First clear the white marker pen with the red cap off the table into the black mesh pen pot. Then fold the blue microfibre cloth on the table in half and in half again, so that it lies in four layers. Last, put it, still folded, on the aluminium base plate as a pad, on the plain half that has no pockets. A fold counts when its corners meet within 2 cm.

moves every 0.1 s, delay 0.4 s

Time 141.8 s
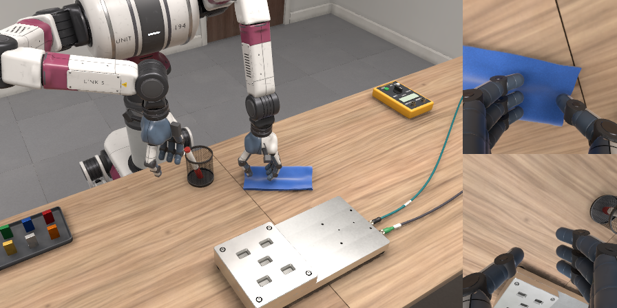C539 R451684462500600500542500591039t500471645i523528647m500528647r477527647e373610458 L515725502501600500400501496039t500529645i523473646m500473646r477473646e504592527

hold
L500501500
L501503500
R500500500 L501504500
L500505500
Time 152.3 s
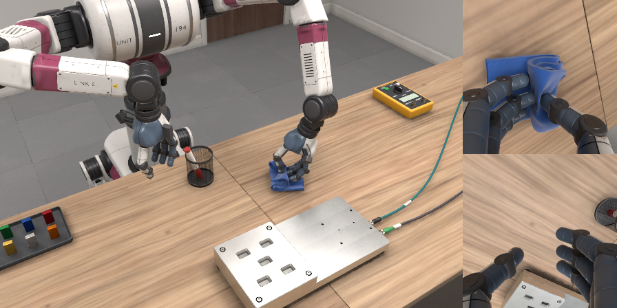C539 R448683461500600500543500590039t500471645i523528647m500528647r477527647e369610458 L534723501467594501406467502003t500509644i523477647m500488647r477477647e539603543

Li500493500m500495500r500493500
Lm500494500
Lm500494501r500497500
Lm500494500
Lm500493500
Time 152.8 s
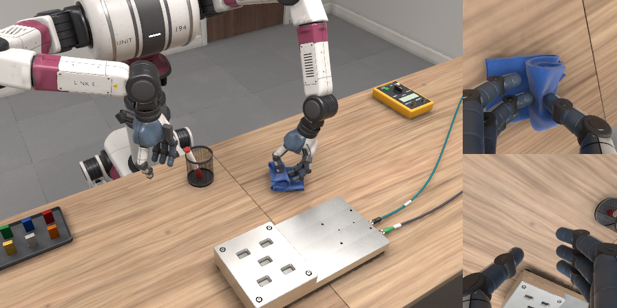C539 R448683461500600500543500590039t500471645i523528647m500528647r477527647e369610458 L534723501467594501406467502013t500514644i523468647m500483646r477468647e539603543

Lm500494500
Lm500493500
Lm500493500
Lm500493500
Lm500494500
